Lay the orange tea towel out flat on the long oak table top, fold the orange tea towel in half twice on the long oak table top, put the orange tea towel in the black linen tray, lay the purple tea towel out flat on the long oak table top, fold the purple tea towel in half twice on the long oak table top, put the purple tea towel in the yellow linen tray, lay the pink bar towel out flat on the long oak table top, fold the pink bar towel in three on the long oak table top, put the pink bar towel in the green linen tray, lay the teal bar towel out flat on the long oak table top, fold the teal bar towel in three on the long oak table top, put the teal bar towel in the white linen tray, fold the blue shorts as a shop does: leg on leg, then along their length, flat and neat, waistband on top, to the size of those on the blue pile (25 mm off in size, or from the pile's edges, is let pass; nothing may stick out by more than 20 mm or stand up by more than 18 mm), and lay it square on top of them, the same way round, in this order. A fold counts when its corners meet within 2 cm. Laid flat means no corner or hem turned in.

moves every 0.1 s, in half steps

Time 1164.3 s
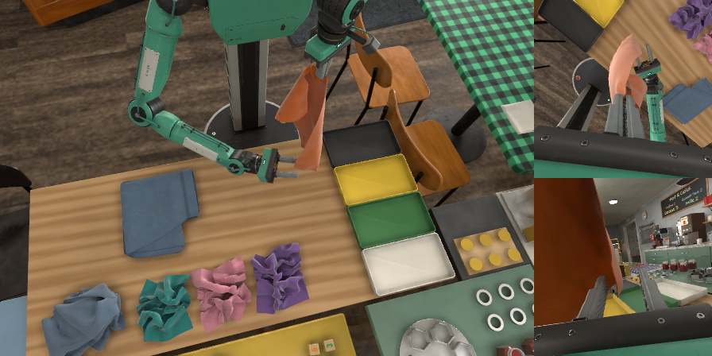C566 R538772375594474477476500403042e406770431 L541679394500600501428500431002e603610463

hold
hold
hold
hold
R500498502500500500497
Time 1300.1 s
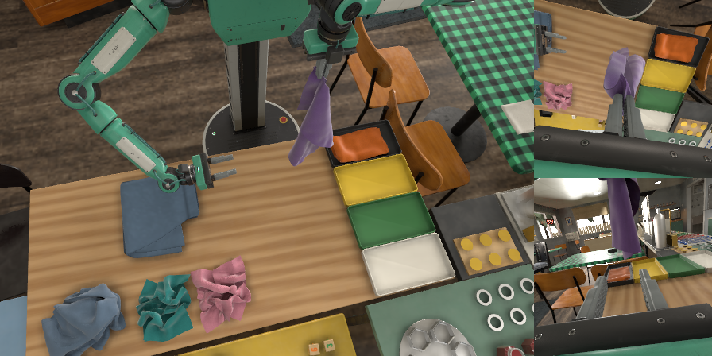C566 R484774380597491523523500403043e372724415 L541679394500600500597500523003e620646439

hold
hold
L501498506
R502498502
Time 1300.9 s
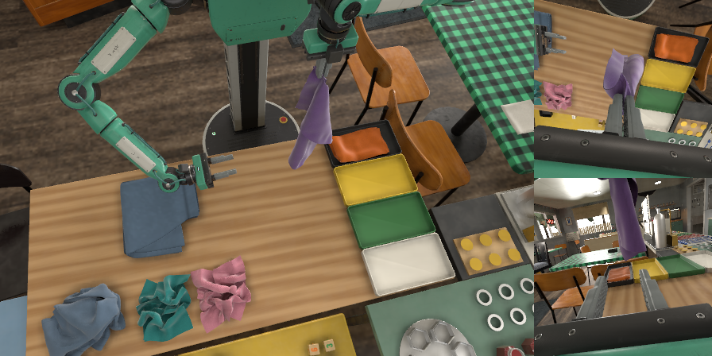C566 R484774380597491523523500403043e372724416 L541679395500600499597500523003e620645439

hold
hold
hold
hold
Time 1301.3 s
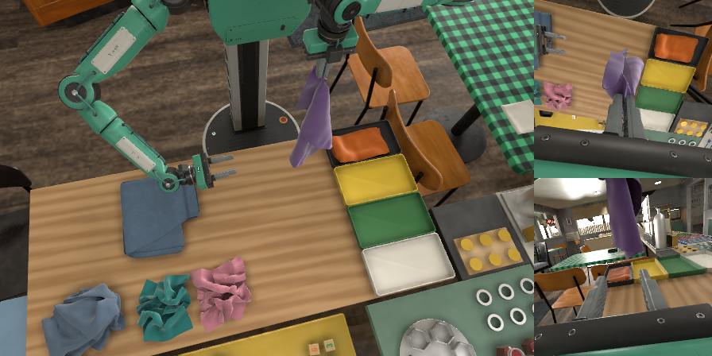C566 R484774380597491523523500403043e372724416 L541679395500600499597500523003e620645439

hold
hold
hold
hold
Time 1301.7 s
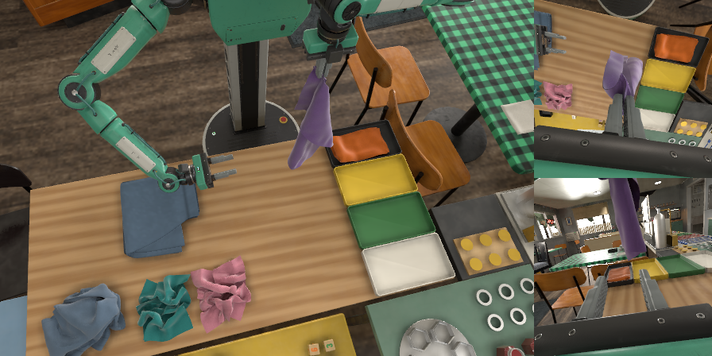C566 R484774380597491523523499403043e372724416 L541679395500600499597500523003e620645439

hold
hold
hold
hold
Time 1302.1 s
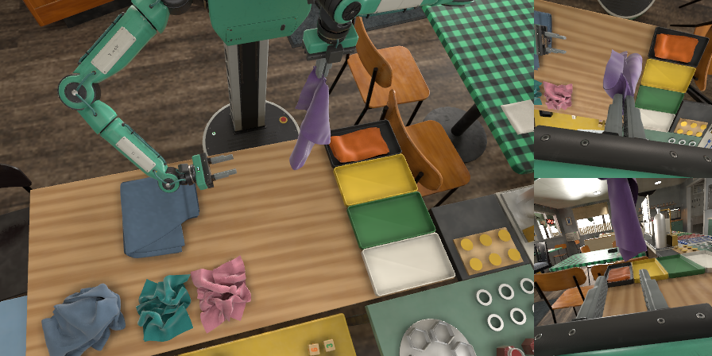C566 R484774380597491523523499403043e372724416 L541679395500600499597500523003e620645439

hold
hold
hold
hold
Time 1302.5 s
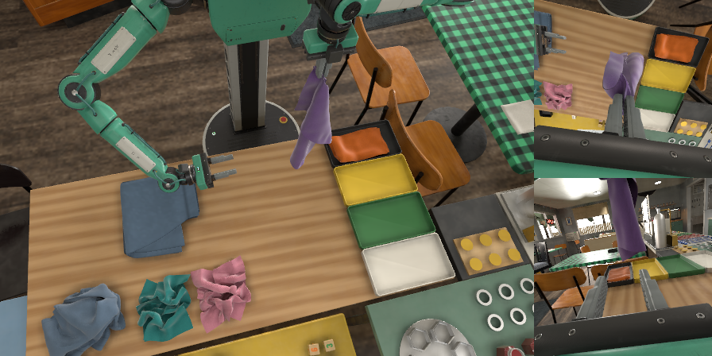C566 R484774380597491523523499403043e372724416 L541679395500600499597500523003e620645439

hold
hold
hold
hold
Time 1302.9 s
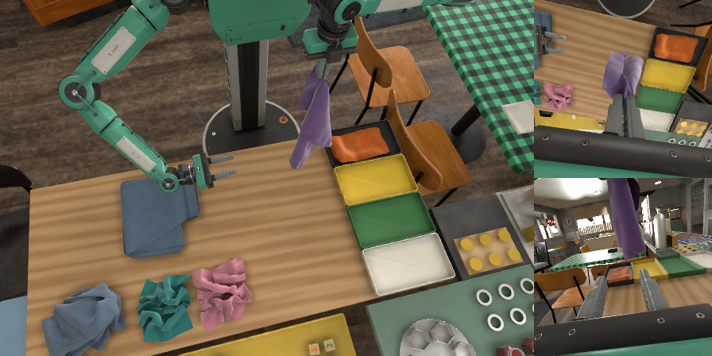C566 R484774380597491523523499403043e372724416 L541679395500600499597500523003e620645439

hold
hold
hold
hold
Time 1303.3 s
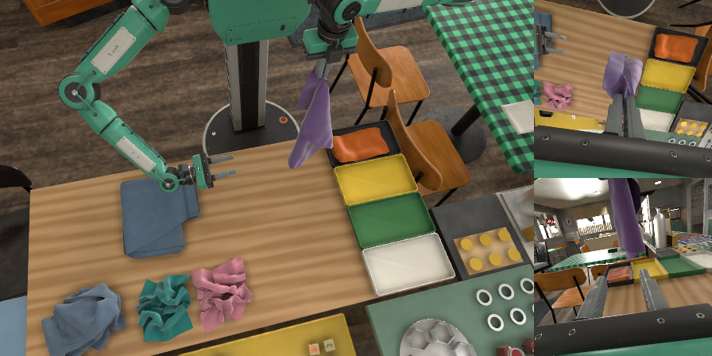C566 R484774380597491523523499403043e372724416 L541679395500600499597500523003e620645439

L502498504500510500500
L502498504500520500500
L502498504500522500500
L502498504500522500500
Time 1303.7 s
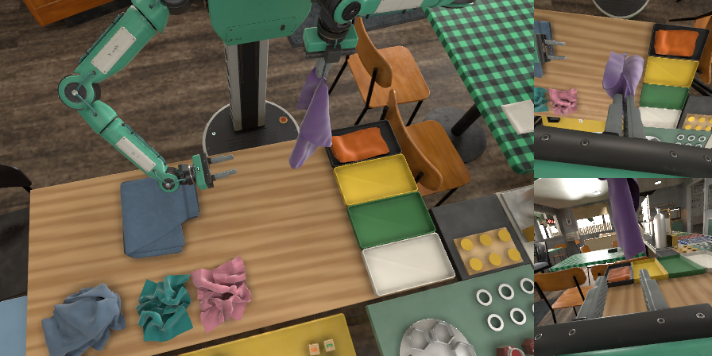C566 R484774380597491523523500403043e372724416 L541679395500600500599500512003e620647439

L502498504500524500500
L502500504500524500500e500494504
L502500502500524500500e499480512
L502498504500522502500e499488506
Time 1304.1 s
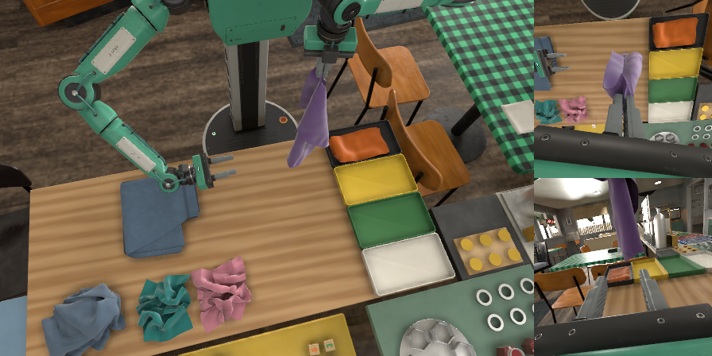C566 R484774380597491523523500403043e372724416 L541679395500600500600500495003e620645439

L502496504500522502500
L502498502500524500500
L502498502500524500500
L502498502500524500500
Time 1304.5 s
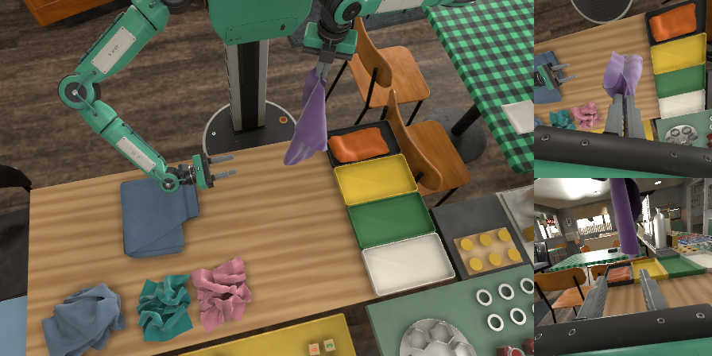C566 R484774380597491523523500403043e372724415 L541679395499600500597501477003e620646439

L502498504498524500500
L502498504498522500500
L502498504500522500500
L502498502500524500500
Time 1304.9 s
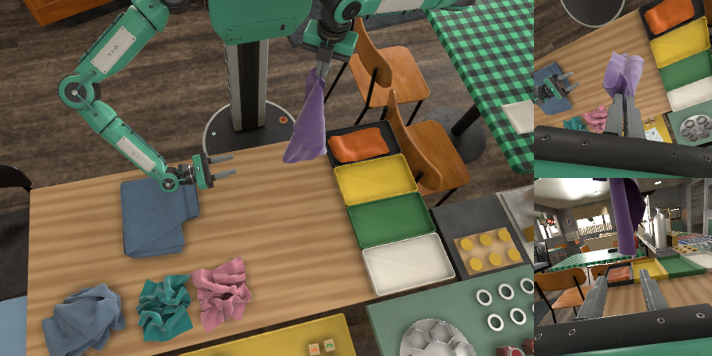C566 R484774380597491523523499403043e372724416 L541679395500600500592500461003e620648438

L502498502500524500500
L502498504500522500500e498504498
L504500504500522500500e498502498
L504498504500524500500
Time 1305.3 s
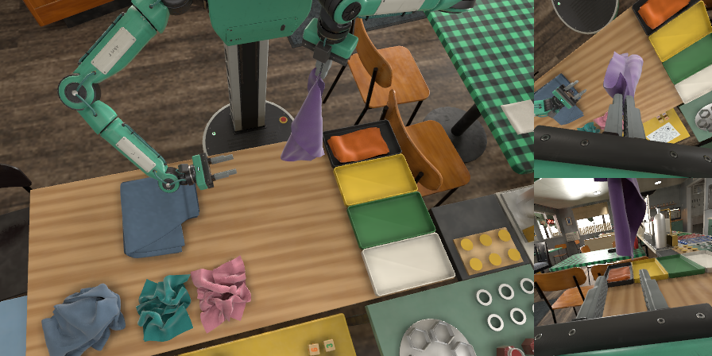C566 R484774380597491523523500403043e372724416 L541679395500600500584500446003e620649437

L502498504500524500500
L502500504498524500500
L502500504498524500500
L502498504500522500500
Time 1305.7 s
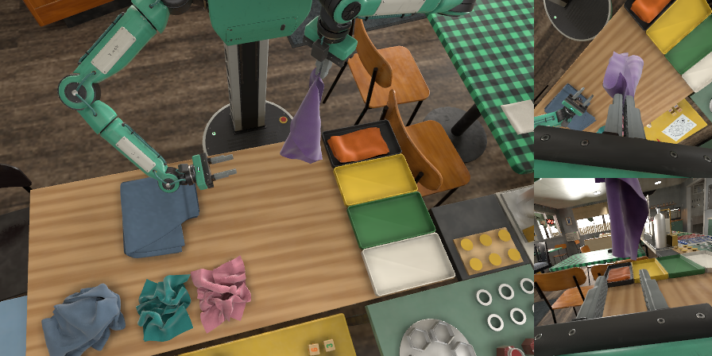C566 R484774380597491523523500403043e372724416 L541679395500600499573500431003e620650437

L502498502500522500500
L502498502500522500500
L502498504500514500500
L502498504
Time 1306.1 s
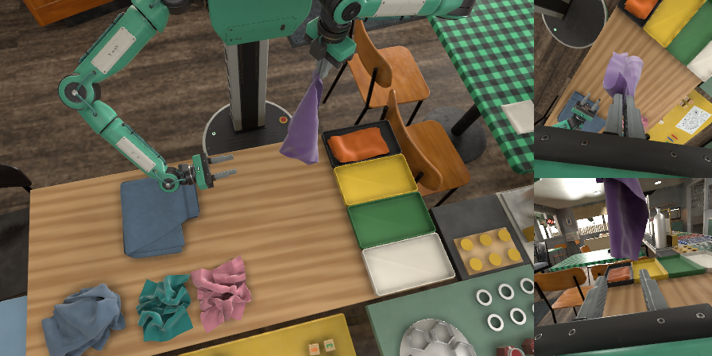C566 R484774380597491523523500403043e372724416 L541679395500600500563500422003e620652436

hold
hold
hold
hold
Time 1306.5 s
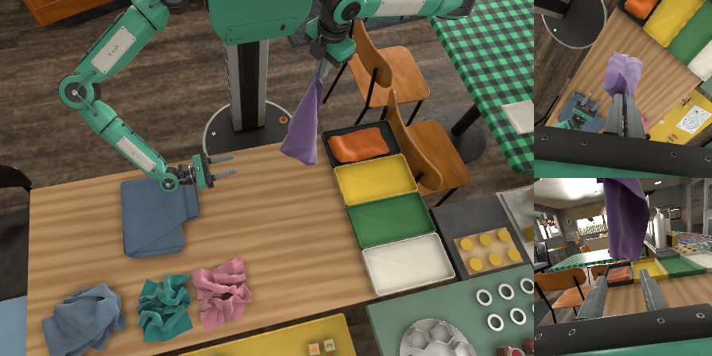C566 R484774380597491523523499403043e372724416 L541679395500600500562500422003e620652436

L502500502
hold
hold
hold
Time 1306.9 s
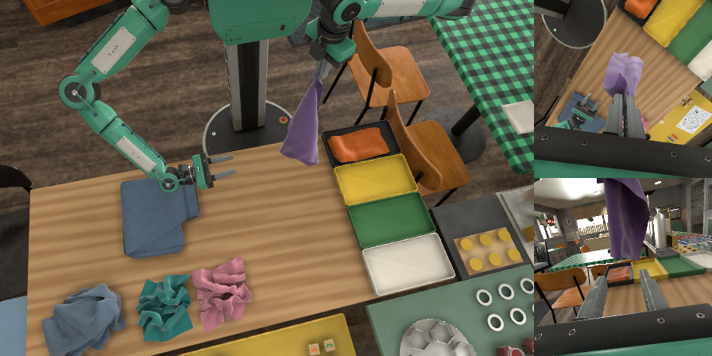C566 R484774380597491523523500403043e372724416 L541679394500600500562500422003e620652435

hold
hold
hold
hold
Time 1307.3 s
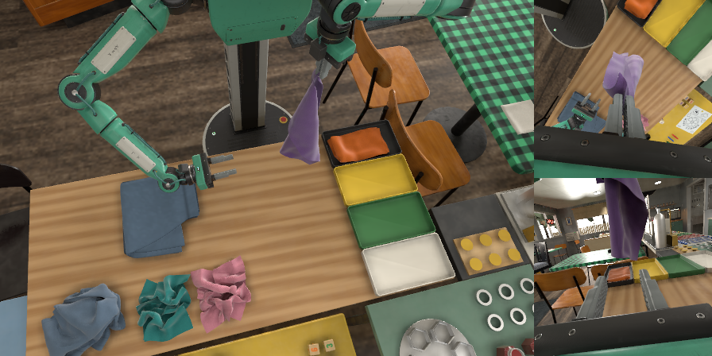C566 R484774380597491523523499403043e372724416 L541679394500600500562500422003e620652435

hold
hold
hold
hold
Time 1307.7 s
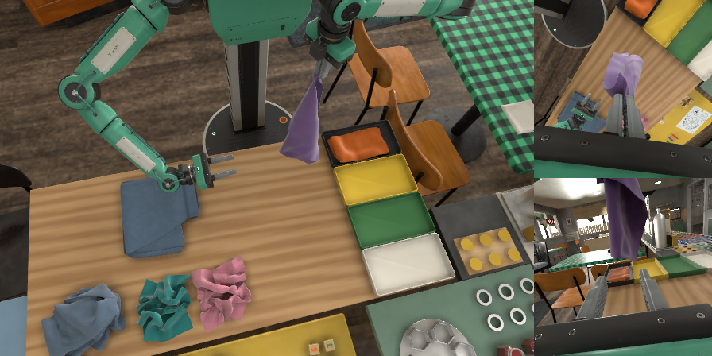C566 R484774380597491523523499403043e372724416 L541679394500600500562500422003e620652435

hold
hold
hold
hold
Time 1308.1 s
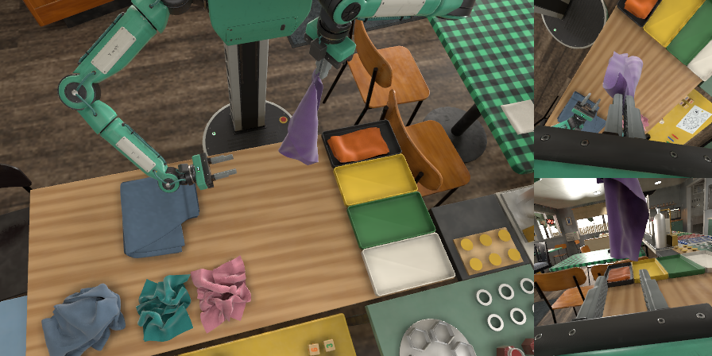C566 R484774380597491523523500403043e372724416 L541679394500600500562500422003e620652435

hold
hold
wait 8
L502498502500498500500
L502498502500486500500
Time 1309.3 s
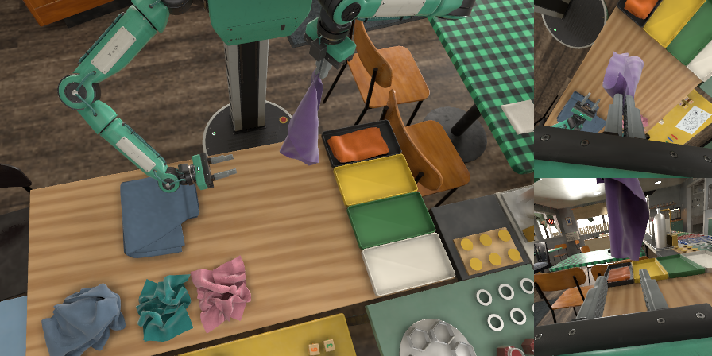C566 R484774380597491523523499403043e372724416 L541679394500600500564500423003e620652435

L502496504500474500500
L501496506500466500500e499486508
L504496504500464500500
L504496504500466500500
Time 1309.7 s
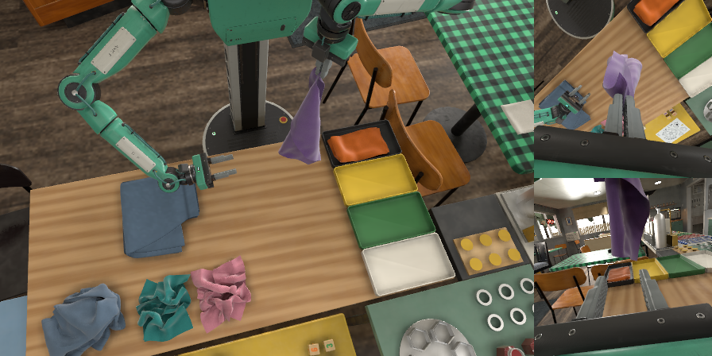C566 R484774380597491523523500403043e372724416 L541678395500600500581500441003e620649437

L502496504500466502500
L502496502500464502500
L504496502500464500500
L504496502500466500500
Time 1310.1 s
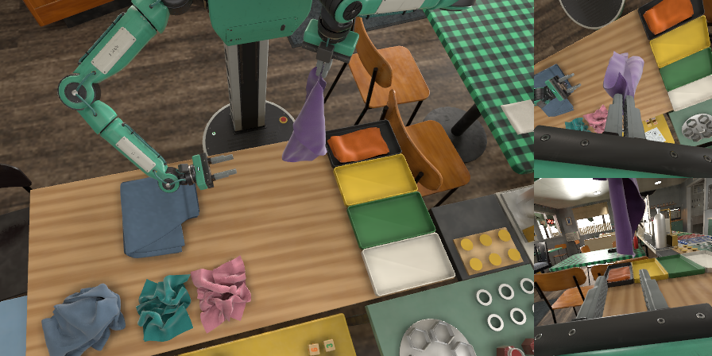C566 R484774380597491523523500403043e372724416 L541678394500600500593500464003e620648438

L502496504498466500500e499486508
L502496504498464500500e497484508
L502496504500464500500e497488506
L502496504500466500500
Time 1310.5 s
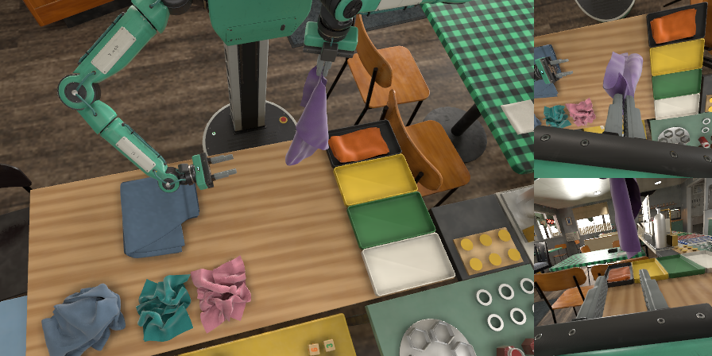C566 R484774380597491523523499403043e372724416 L541677395500600500599500490003e620644440

L502496504500466500500
L502496504500466502500
L502496502500466502500
L502496502500464500500
